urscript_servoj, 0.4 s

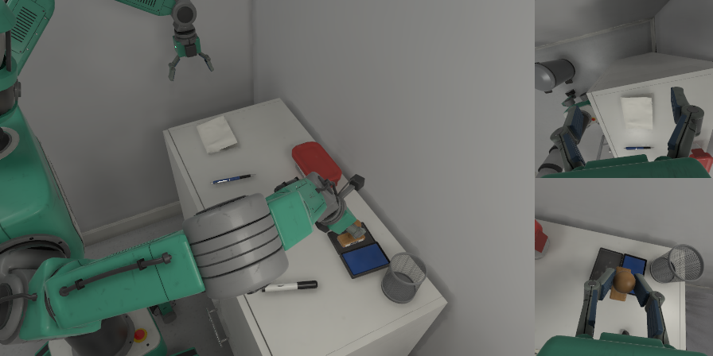R joints 133 33 23 102 -108 -33 87, 642 -365 952, 61 -11 -79, -17 -99 0, 28. L joints 133 22 14 79 -29 -59 -89, 595 379 979, 0 0 -100, 99 -15 0, 116. Torso joints 282. Base. Camera 161 -704 1709, 38 56 -73, 83 -56 1
servoj([2.3223, 0.5699, 0.4031, 1.7862, -1.8868, -0.5727, 1.5101]) # right
rq_move(194) # right
servoj([2.3299, 0.3777, 0.2406, 1.3750, -0.5056, -1.0350, -1.5511]) # left
rq_move(1) # left
set_torso([0.282])
set_base([0.000, 0.000, 0.0000])

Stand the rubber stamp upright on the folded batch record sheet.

servoj([2.3531, 0.5176, 0.4553, 1.8880, -1.9232, -0.5476, 1.5101]) # right
rq_move(215) # right
set_base([0.000, 0.000, -0.0002])
